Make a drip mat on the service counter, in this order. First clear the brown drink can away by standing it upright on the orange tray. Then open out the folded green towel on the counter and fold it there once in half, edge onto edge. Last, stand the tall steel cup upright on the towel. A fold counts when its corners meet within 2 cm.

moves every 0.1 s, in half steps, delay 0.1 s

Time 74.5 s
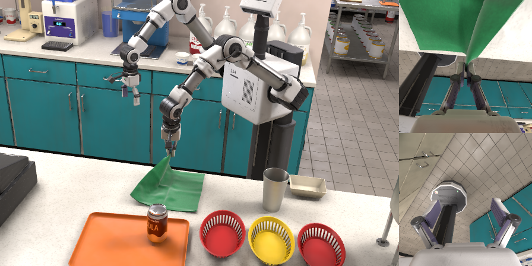C527 R430709723500600500440500580096e478604760 L486726640501598518400500507004e535620664

L572550497486500500500
L564552498488500500500
L557544499490500500500
L542534499492500499500
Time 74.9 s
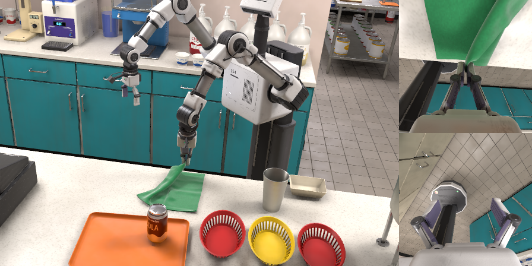C527 R430709722500600500440500580096e478604760 L499736639500599510400500507004e536618663

L530522499
L518512501
L508504501498500500500
hold
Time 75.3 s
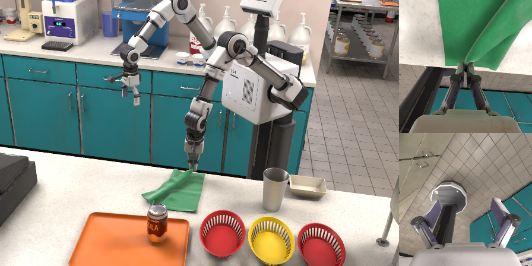C527 R430709722500600500440500580096e478604760 L504740639500600508400500507004e535619663

hold
hold
L520504509
L537510516
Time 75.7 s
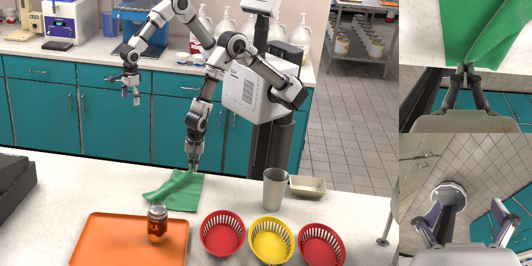C527 R430709723500600500440500580096e478604760 L504740639500600507400500507004e535619663

L546514519
L541516518
L528520512
L515520508
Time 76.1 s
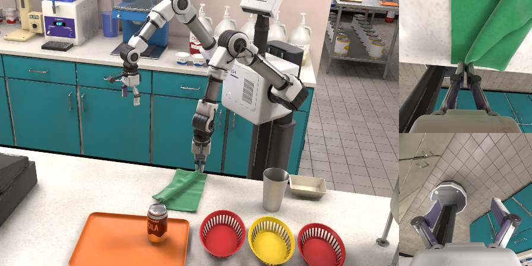C527 R430709723500600500440500580096e478604760 L512744642500600507400500507004e536619663

L507512503
hold
L504500501
hold
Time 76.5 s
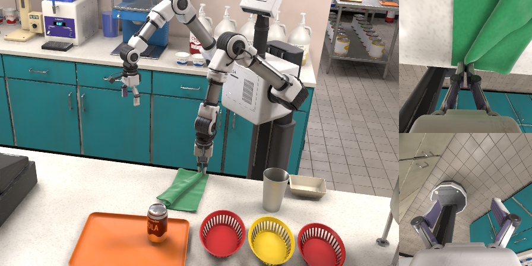C527 R430709722500600500440500580096e478604760 L513746643500600507400500507004e535620663

L502500502
L502500502500500500532
hold
hold
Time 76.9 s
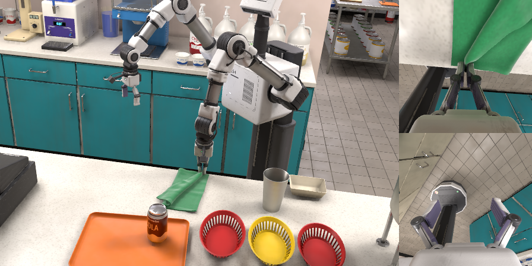C527 R430709722500600500440500580096e478604760 L514746643500600507400500507015e535620663

hold
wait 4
L500500502
hold
hold
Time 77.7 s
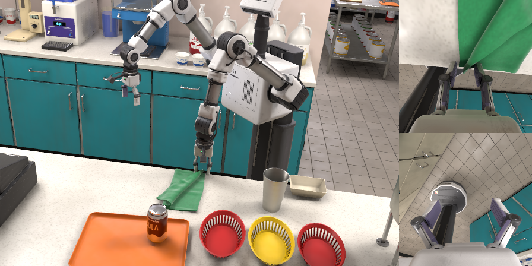C527 R430709722500600500440500580096e478604760 L513746643500600507400500507036e535620663

hold
L502472502500508502500
L498446498499516506500
L479436481497524507500
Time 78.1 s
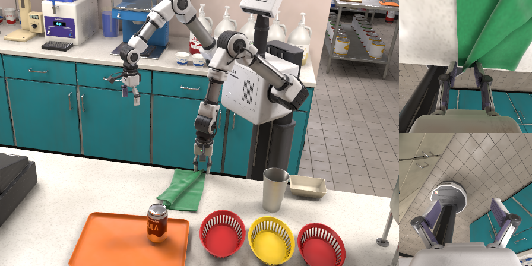C527 R430709722500600500440500580096e478604760 L513741642499600507401498512036e537616665

L458446462497528505500
L434468444498530502500
L420488432498530500500
L417500426496528501500
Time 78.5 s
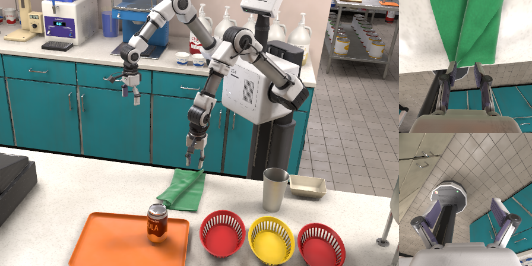C527 R430709723500600500440500580096e478604760 L501734632498600506405497532036e539616660

L415502426494528501500
L418500428494528501500
L416500430494528501500
L418502430496528501500
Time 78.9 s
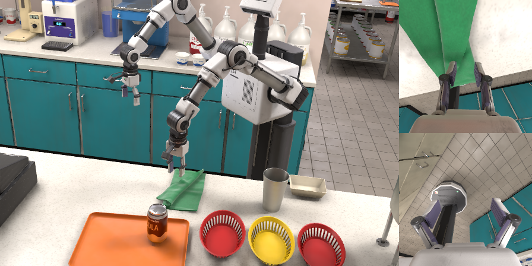C527 R430709722500600500440500580096e479604760 L484734617500600503413498550036e534628650

L420504432496526503500
L429502438496524503500
L439502449494520503500
L453500461496516503500
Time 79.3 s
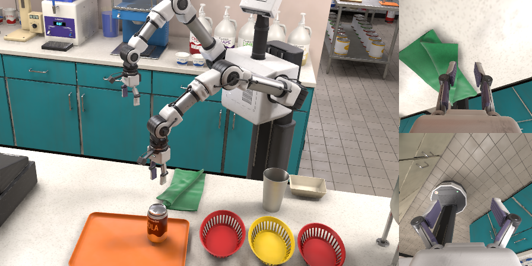C527 R430709722500600500440500580096e479604760 L469734604500600501423499564036e529645643

L465502473496512503500
L482500487
hold
hold
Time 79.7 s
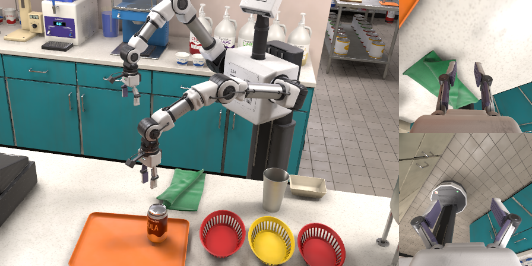C527 R430709722500600500440500580096e479604760 L464734600500600500427500568036e527653641

hold
hold
L523512492497504496491
L540526486495508495500
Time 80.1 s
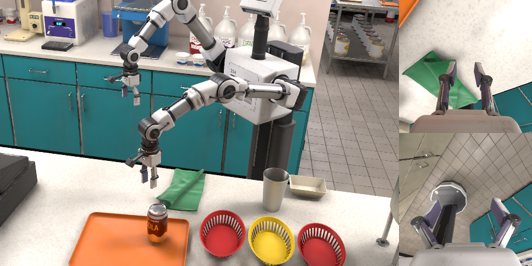C527 R430709723500600500440500580096e479604760 L465735600500600499427501569034e528653641

L548538484493508493500
L541540487493506493500
L527538492
L514530498
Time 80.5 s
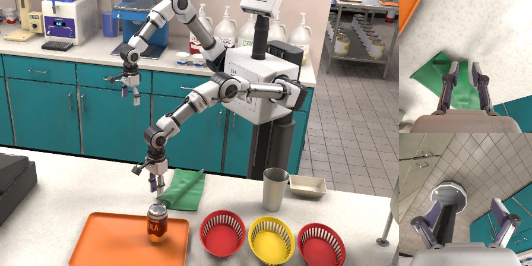C527 R430709722500600500440500580096e478604760 L472743597504600495430506572027e529652639

L506518501
hold
hold
hold
hold
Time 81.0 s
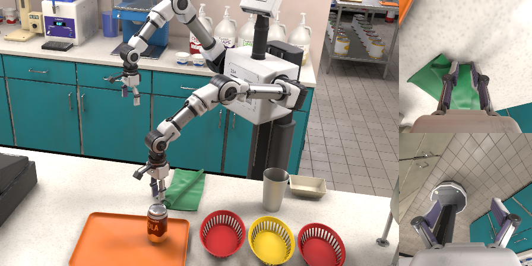C527 R430709722500600500440500580096e479604760 L473745597504600495430507571027e528654639

hold
L502502502
L502508502
L502512502
L502512502
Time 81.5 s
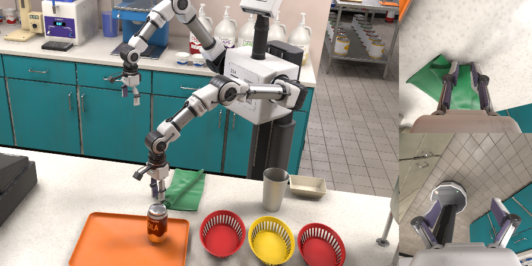C527 R430709722500600500440500580096e479604760 L472747597504600495430507571027e528655639

L502512502
L502498502
hold
hold
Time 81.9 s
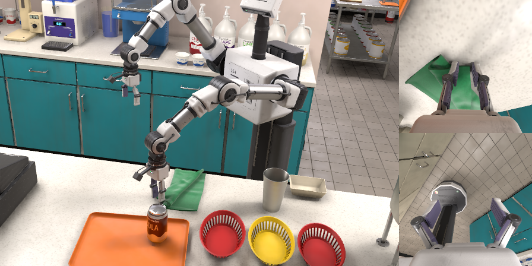C527 R430709723500600500440500580096e478604760 L472747597505600495430507572027e528655639

hold
hold
hold
L504500499500500500490
L504500499500500500490
